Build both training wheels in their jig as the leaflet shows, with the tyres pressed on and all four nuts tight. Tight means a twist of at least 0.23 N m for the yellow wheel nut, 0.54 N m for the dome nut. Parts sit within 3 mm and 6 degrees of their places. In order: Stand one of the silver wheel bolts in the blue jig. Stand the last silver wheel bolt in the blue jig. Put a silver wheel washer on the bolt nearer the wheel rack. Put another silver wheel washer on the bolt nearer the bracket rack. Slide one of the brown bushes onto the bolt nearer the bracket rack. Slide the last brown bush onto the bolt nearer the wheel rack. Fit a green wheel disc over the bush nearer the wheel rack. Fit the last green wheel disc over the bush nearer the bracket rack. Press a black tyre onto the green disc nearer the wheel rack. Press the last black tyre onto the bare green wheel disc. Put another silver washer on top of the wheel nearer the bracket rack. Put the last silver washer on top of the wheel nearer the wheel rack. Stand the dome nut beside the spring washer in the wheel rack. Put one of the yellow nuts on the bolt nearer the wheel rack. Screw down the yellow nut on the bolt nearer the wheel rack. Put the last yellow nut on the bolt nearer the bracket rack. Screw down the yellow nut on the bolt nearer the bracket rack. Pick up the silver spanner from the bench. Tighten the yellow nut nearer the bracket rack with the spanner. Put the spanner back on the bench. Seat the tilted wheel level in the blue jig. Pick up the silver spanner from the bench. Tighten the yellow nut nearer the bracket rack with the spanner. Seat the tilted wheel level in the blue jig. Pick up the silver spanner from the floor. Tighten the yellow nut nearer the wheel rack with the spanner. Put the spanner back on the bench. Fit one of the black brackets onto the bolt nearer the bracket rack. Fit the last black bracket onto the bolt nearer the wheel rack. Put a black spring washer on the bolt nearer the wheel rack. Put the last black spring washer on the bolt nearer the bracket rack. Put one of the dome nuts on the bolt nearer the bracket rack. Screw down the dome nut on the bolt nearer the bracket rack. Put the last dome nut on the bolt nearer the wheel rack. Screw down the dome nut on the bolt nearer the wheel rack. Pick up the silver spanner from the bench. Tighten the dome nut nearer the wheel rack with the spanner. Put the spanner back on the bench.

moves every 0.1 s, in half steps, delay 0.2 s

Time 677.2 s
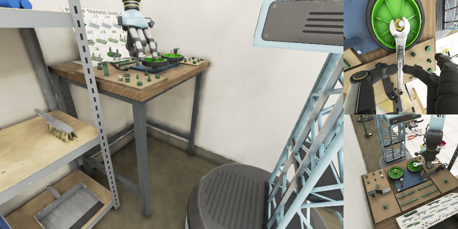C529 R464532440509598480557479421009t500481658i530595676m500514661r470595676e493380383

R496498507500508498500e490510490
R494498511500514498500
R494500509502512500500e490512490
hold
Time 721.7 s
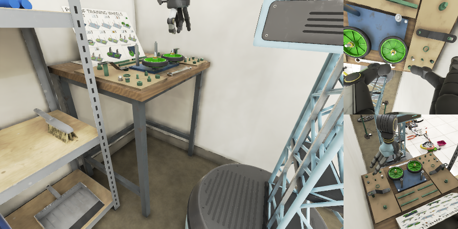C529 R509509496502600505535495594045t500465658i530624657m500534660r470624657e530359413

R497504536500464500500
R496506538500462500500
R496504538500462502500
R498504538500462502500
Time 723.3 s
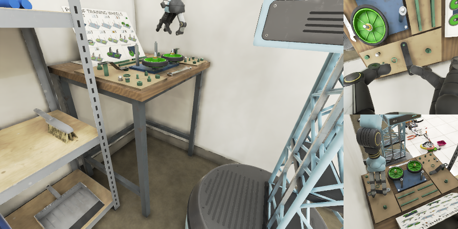C529 R506513526496600504434495575045t500465658i530624657m500534660r470624657e540370440

R497534536500472500500
R499532536502472500500
R498536532502474500500
R500544520500484500500
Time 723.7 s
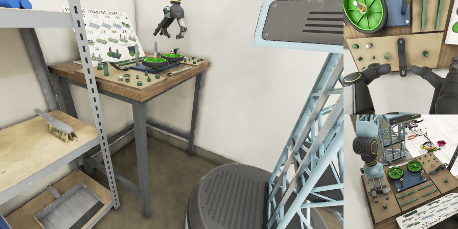C529 R505520534496600503420495560045t500465658i530624657m500534660r470624657e541377449

R500554508
R500558500
R500554498
R500536498
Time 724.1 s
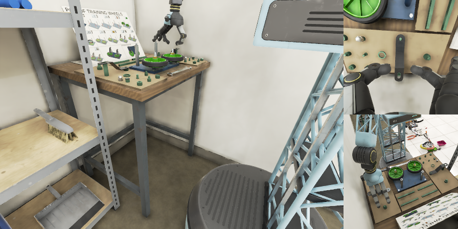C529 R505530537496600502416496554045t500465658i530624657m500534660r470624657e540384455

hold
hold
hold
hold
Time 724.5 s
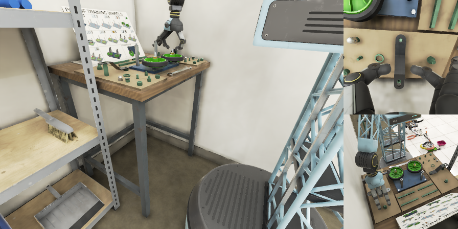C529 R505535536496600503416495554045t500465658i530624657m500534660r470624657e540386456

R500510500m500499500
R500518500t500499501m500498499
R500526500t500501500i500496504m500495498r500495504
R500524502i500501499m500498500r500501500
R500524502t500499500i500501499r500501500
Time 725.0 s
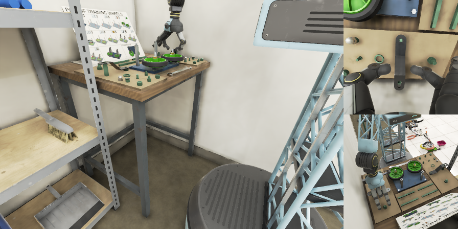C529 R505537536496600502416495554045t500464658i530624657m500533660r470624657e539388458

R498522502t500501499i500499501m500497500r500498502
R498516500t500502500i500501499m500500501r500500499
R500506500r500501499
Rr500503497
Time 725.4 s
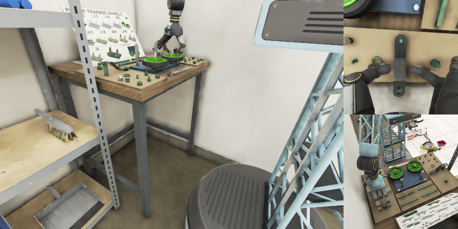C529 R505542537496600502416495554042t500465657i530624658m500530660r470622660e538391459

Ri500503497
Rr500505496
Rr500505496
hold
hold
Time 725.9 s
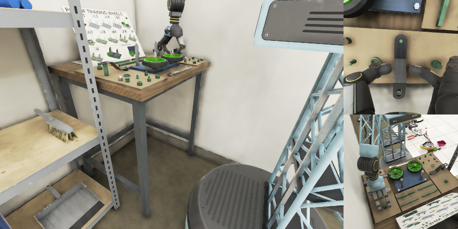C529 R505542537496600503416495554040t500467658i530622659m500530660r470621661e539391459

Rt500504500i500502498m500496499
Rt500506500m500495499
Rm500495500
Rt500504500i500503497m500495500
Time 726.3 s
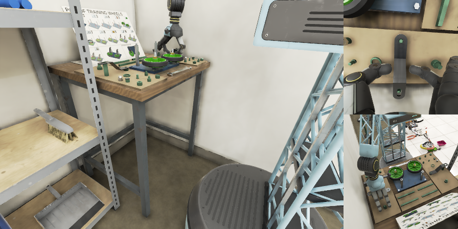C529 R505542537496600503416495554038t500468658i530622660m500529660r470625657e539391459

Rt500499500m500495500
Rt500497500m500495500
Rt500498500m500499500
Rt500501499i500503497m500498499r500499501
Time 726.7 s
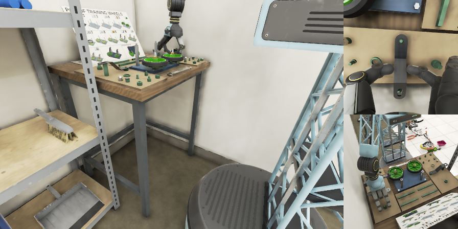C529 R505542537496600503416495554029t500471658i530621660m500523660r470625657e539391459

Rt500504498i500499501m500496497r500495505
Rt500506498i500494505m500494497r500493506
Rt500505499i500492506r500492507
Ri500492506m500495499r500492506
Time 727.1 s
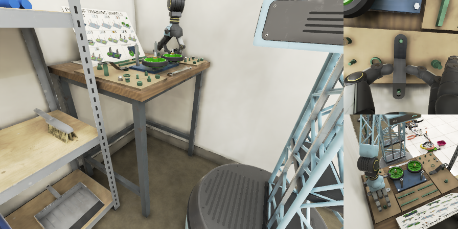C529 R505542537496600503416495554026t500472657i530619662m500521659r470621660e539391459

Ri500493505r500492506
Ri500494504r500492506
Ri500495503r500492505
R500498500
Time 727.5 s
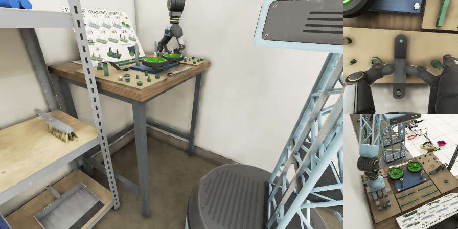C529 R505542537496600503416495554026t500472658i530610669m500521660r470612668e539391459

R500492500i500496502r500497502
R500484500i500495503r500495502
R500480500t500504499i500495503m500493498r500495503
R500478500i500495502r500497502
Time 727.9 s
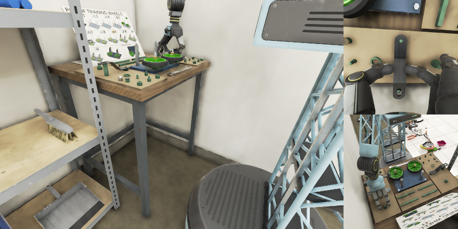C529 R505541537496600503416495554026t500472658i530604672m500521660r470606671e539390459

R500480500i500498501m500493497r500496502
R498480500i500498501r500498501
R498486500i500496501r500499500
Ri500497501r500499500
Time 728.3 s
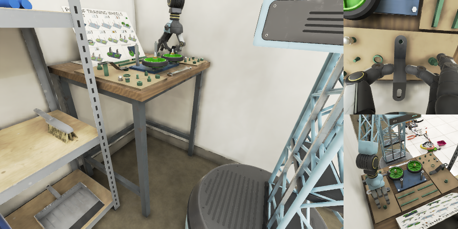C529 R505537537496600503416495554025t500472658i530600674m500521660r470600675e539388457

hold
Ri500498501r500497501
Rr500496501
hold
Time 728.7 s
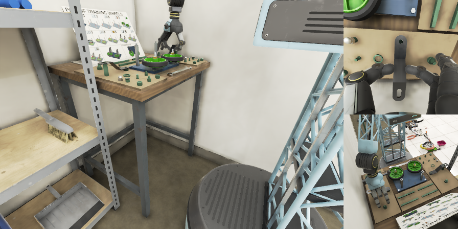C529 R505536537496600503416495554025t500472658i530597675m500521660r470598675e539387457

hold
R502460500
R500424498500498502500
R496414487500488502500t500505499r500500501
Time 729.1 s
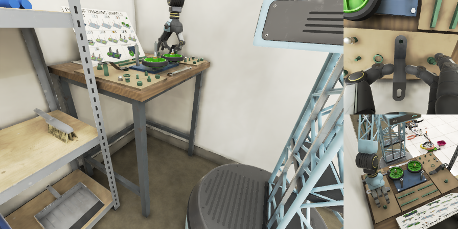C529 R505535537496600502416495554021t500474658i530595676m500518659r470595676e540386456

R493438474498476502500t500504499m500498500
R488450467496470501500t500502501i500530481m500500503r500530481
R490452467496468501500t500504501m500498503r500529481
R490464469496466501500t500504501m500497502
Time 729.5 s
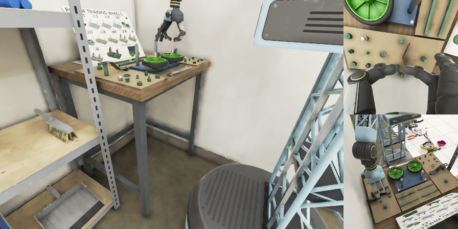C529 R504520533494600501409494542013t500478657i530600674m500514658r470601674e545377451

R489484471496464499500t500505500m500496500
R489494471496464499500t500505500m500495500
R489492471498464500500t500505500m500495500
R491492474498464502500t500504500m500496500
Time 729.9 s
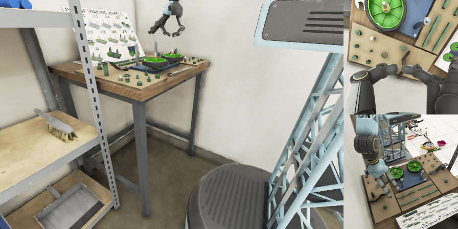C529 R502515526494600497402495518005t500482658i530624658m500511660r470624657e548373448

R491494474498464502500t500504500m500497500
R491494474498464500500t500504500
R487492471498462500500t500505500
R489492471498462500500t500500499e500494492
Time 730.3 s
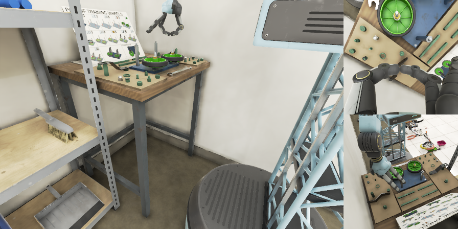C529 R500514521495600495400494492000t500487658i530624657m500508660r470624657e550371448

R489494471496464499500t500502498i500498501m500495497r500498502
R489496471498466500500t500503497i500494505m500493496r500493506
R488498469498466500500t500504498i500493506m500493496
R490500469498466500500i500492506r500492506
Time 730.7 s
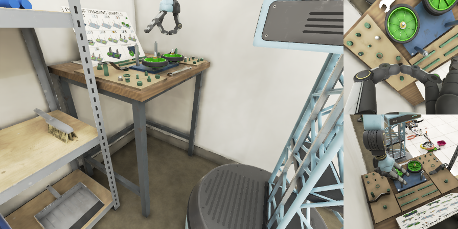C529 R497512515497600493406495467000t500487658i530622659m500507660r470623659e551370446

R488502469498468500500i500492506r500492506
R488502469498468502500i500492506r500492506
R488502469498468502500i500492505r500492505
R490500469498466500500i500492505r500492505
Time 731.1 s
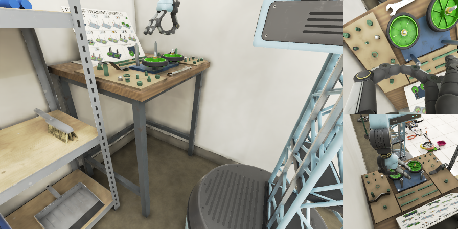C529 R495513508499600491416494446000t500488658i530613666m500506660r470613667e551369445

R488502467498466500500i500492505r500492505
R486502467498468500500i500492505r500492505
R488504469500470500500i500492504r500493504
R490512478500476500500r500496502
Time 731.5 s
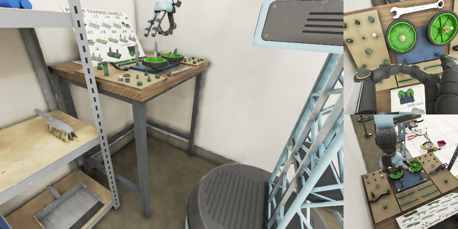C529 R493513502501599490432493427000t500488658i530603672m500506660r470603673e552368445

R493522486500484500500r500498501
R496530491498488500500i500496502r500498501
R496532491500490500500
R496530491500490500500i500497501
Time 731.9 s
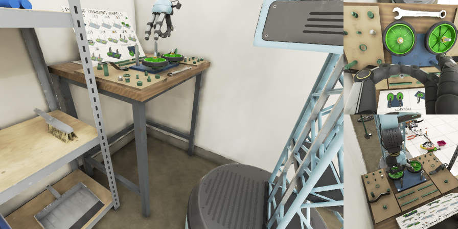C529 R491517498502599490442493419000t500488658i530597675m500506660r470599675e551370445

R497526493500490502500r500499500
R499518496r500499500
R500508498500498500500r500499500
Rr500498501
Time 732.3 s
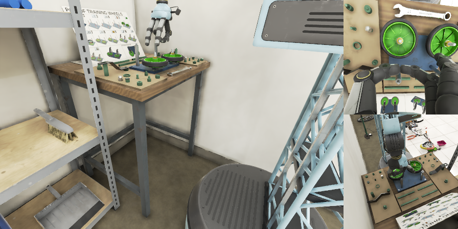C529 R491522497502599490448493415000t500488658i530594676m500506660r470597675e550372448

Rr500498501
Rr500498501
hold
hold
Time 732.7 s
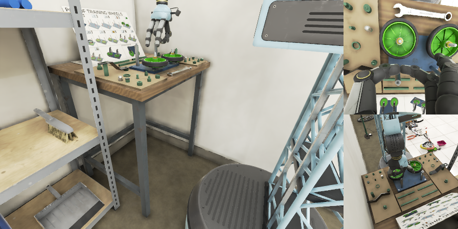C529 R491522497503599490447493415000t500488658i530594676m500506660r470595676e549372448

R503466505500512500500
R506438509500526500500i500501500
R507442518502534502500t500502499i500508496m500497498r500507496
R506476522502538502500t500501499i500520489m500501499r500517491
R503498527499538504500t500496500i500522487m500507500r500528482
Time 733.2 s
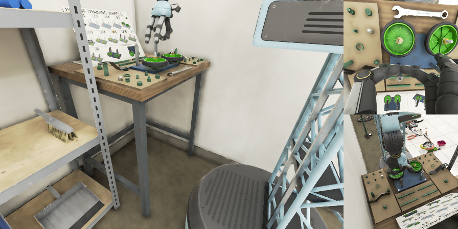C529 R491514498501599490438493422000t500488658i530595676m500506660r470595676e552368444

R505498527501538504500t500499500i500521486m500503500
R507496528502538502500t500496500i500514489m500505500r500514489
R505496527502538502500t500499500m500502500
R505498527504538503500t500495500m500505500
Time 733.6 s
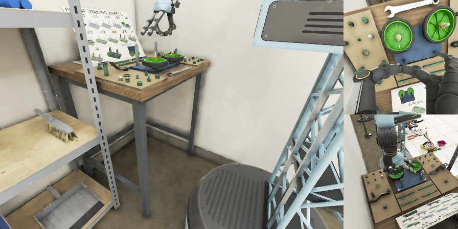C529 R492513503496600491420492441002t500486657i530619662m500511660r470621660e552368444

R507496528503538505500t500499500m500502500
R505496526503538505500t500496500m500505500
R507498528504538503500t500499500m500501500
R505498526504538503500t500495500m500505500
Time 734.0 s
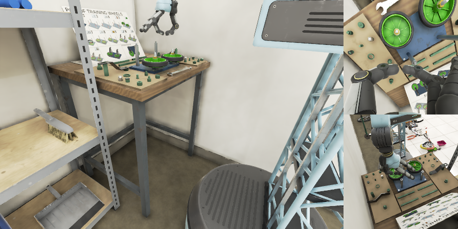C529 R493512509492599494407490465008t500483657i530624657m500515660r470624657e552368444

R507498526504538501500t500494500m500505500
R505504527502538502500
R504512529502536502500
R504516529502536502500
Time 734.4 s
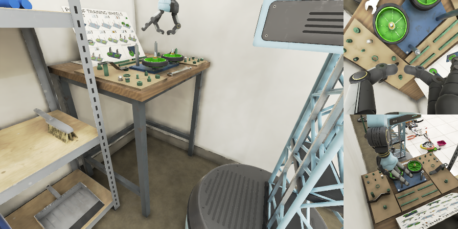C529 R494512515490599499401490491018t500479657i530625657m500520660r470624657e550368443

R504516529502536502500
R502516529502536502500
R504518529502536502500
R505516527502536502500
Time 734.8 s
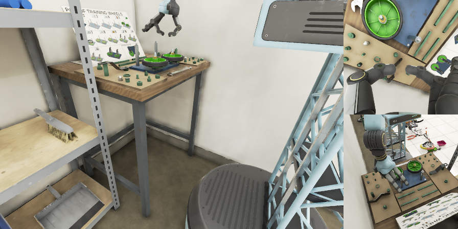C529 R495515521488599502402488517021t500476657i530625657m500521660r470624657e547371445

R505514527502536502500
R502516529502536502500
R502516529502536502500
R505516527502536502500
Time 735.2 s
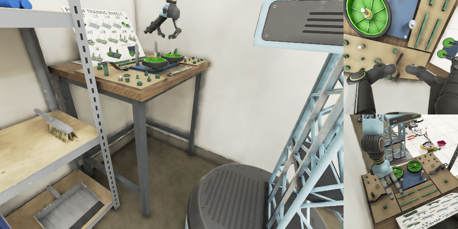C529 R496518527487599506410486542022t500476657i530625657m500521660r470624657e544374446

R505520527502536502500
R506540522502528500500
R503558515502520500500
R504570513502516500500
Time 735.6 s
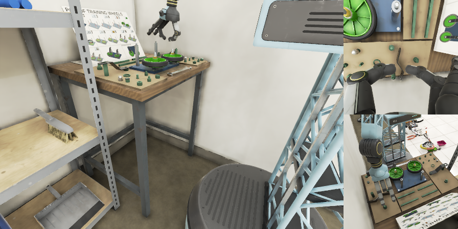C529 R497523533488599509424485563022t500476657i530625657m500521660r470624657e540378448

R502566513502514500500
R501544506502510500500
R500516502
hold
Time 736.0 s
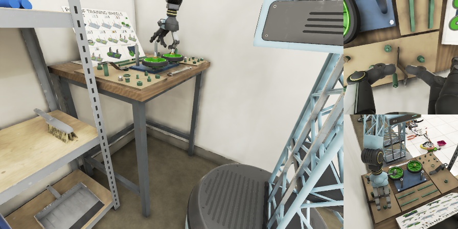C529 R497536536489599511431485571022t500476657i530625657m500521660r470624657e536385453

hold
R500500500
hold
hold
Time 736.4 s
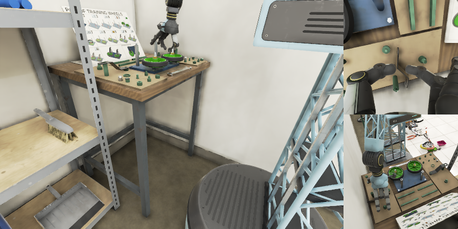C529 R497537536489599512432484572022t500476657i530625657m500521660r470624657e536385453

R501514496
R501528494
R501532496
R500526500
R500520498
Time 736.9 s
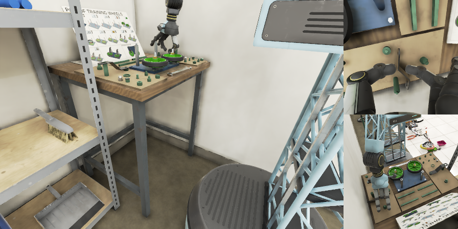C529 R497540535489599512432484572022t500476657i530625657m500521660r470624657e535387454

R500518498
R500510500
hold
hold
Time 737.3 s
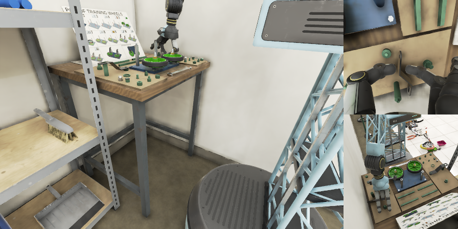C529 R497544535489599512432484572022t500476657i530625657m500521660r470624657e535390456

hold
Rt500505500m500497500
Rt500506500m500495500
hold
Rt500504500m500495500
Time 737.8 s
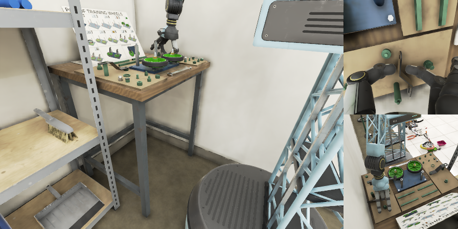C529 R497544535489599512432484572019t500478657i530625657m500520660r470624657e535390456

Rm500495500
Rt500503500m500495500
Rt500503500m500495500
Rt500504500m500495500
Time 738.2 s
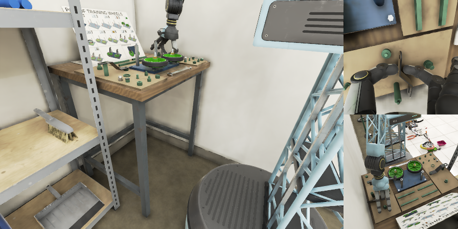C529 R497544535489599512432484572008t500483658i530625657m500514660r470624657e535390456

Rt500504500m500495500
Rt500504500m500496500
Rt500500499i500499501m500499499
Rt500501498i500494505m500496497r500497503
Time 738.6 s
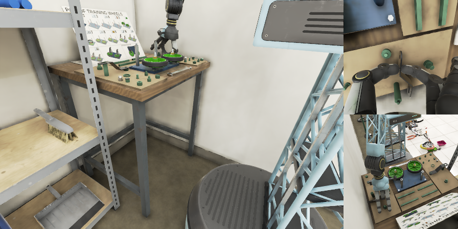C529 R497544535489599512432484572000t500486658i530625657m500509661r470624657e535389456

Ri500493506r500493506
Rt500503498i500492506m500495497r500491508
Rt500503499i500492506r500492507
Ri500492506m500496498r500493505
R496500499i500492505r500495504
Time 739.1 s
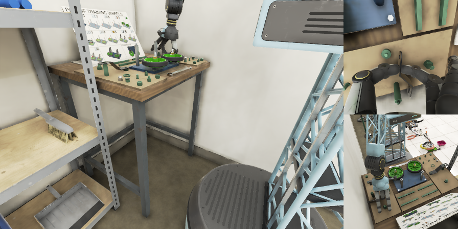C529 R497544535489599512432484572000t500486657i530617663m500508659r470618663e535390456

R490500498i500492505r500496502
R486500497i500492505r500495503
R486500497i500493504r500497502
R488498498i500494504r500494503
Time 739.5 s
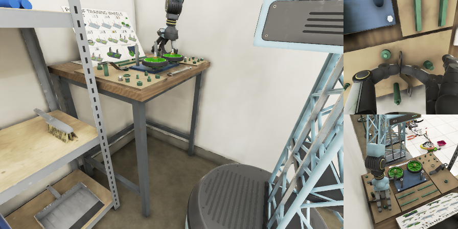C529 R496545535489599512432484572000t500486657i530608669m500509660r470611668e534390456

R488498498
R486500497
R484500497i500498501r500495502
R485500495
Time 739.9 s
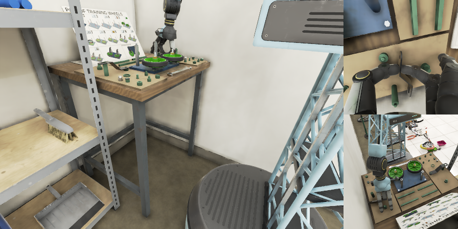C529 R494544535489599512432484572000t500486657i530601673m500509660r470604672e532390455

R485500495
R485500495
R483500494
R483498494
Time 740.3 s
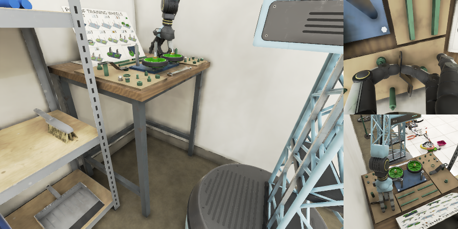C529 R491545534489599512432484572000t500486657i530600674m500509660r470600673e530391454

R482498496
R484500497
R486500497
R490498498
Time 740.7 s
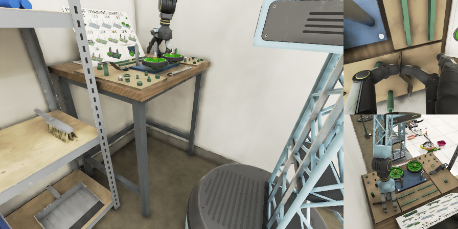C529 R487544533489599512432484572000t500486657i530599674m500509660r470600673e528391453

hold
hold
hold
hold
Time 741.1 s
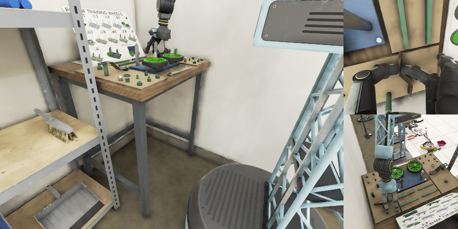C529 R485544532489599512432484572000t500486657i530599674m500509660r470600673e527392453

Rt500501499m500498499
Rt500500499m500499500
Rt500499500m500501500
Rt500499500
Rt500499500m500501500
Rt500498500m500502500
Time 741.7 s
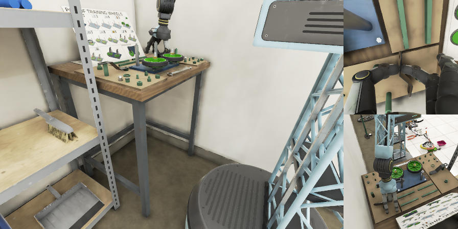C529 R485544532489599512432484572002t500485658i530599674m500510660r470600673e528392453

Rt500494500i500502499m500506499r500502499
Rt500491500i500513492m500510500r500512493
Rt500493500i500516490r500515491
Rt500497500i500516489r500515491
Ri500514490r500511492
Ri500510492r500510493
